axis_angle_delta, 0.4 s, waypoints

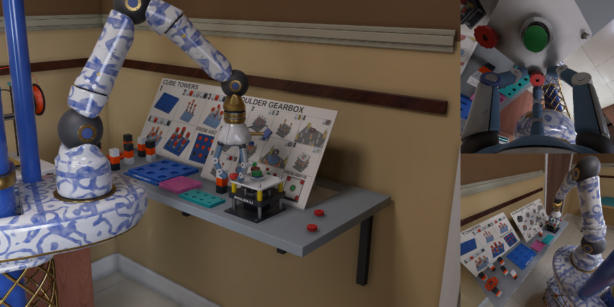R 454 -81 110, 1 0 -100, -79 -61 -1, 37, tips 0 -27 146, 23 13 147, -23 13 146. Base. Camera -137 -1352 583, 40 87 -28, 91 -41 0

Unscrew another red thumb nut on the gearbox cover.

position: -0.1 0.0 0.0; rotation: 0.00 0.00 -1.00 50.5; gripper: 2.6; thumb: 0.0 0.6 0.0; index: -0.6 -0.3 0.0; middle: 0.4 -0.3 0.0
